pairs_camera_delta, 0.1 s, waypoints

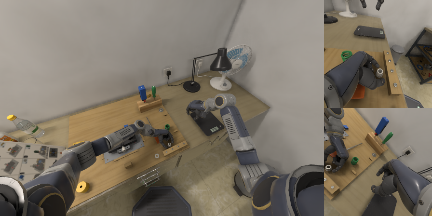R 183 48 710, -1 65 76, -67 -57 48, 19, tips 15 23 125, 15 71 126, 6 43 74, -10 40 66, -21 39 59. L 47 234 757, 46 87 20, -76 50 -42, 23, tips 15 -20 124, 15 -73 126, 6 -43 75, -10 -40 66, -21 -39 60. Base. Head -2 50. Camera 759, 0 -64 -77

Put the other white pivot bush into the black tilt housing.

R: position x=-1 y=+0 z=+0 grip=-1 thumb thumb_x=-1 thumb_y=-1 thumb_z=+0 index index_x=+0 index_y=+0 index_z=+0 middle middle_x=+0 middle_y=+0 middle_z=+0 ring ring_x=+0 ring_y=+0 ring_z=-1 little little_x=+0 little_y=+0 little_z=+0 | L: position x=+0 y=+0 z=+0 rotation rx=+0.0 ry=+0.0 rz=+0.0 grip=-9 thumb thumb_x=+0 thumb_y=-5 thumb_z=+0 index index_x=+0 index_y=+7 index_z=+0 middle middle_x=+0 middle_y=+0 middle_z=+0 ring ring_x=+1 ring_y=+0 ring_z=+0 little little_x=+1 little_y=+0 little_z=+0 | base forward=+0 left=+0 turn_left=+0.0 | head pan=+0.9 tilt=+0.0
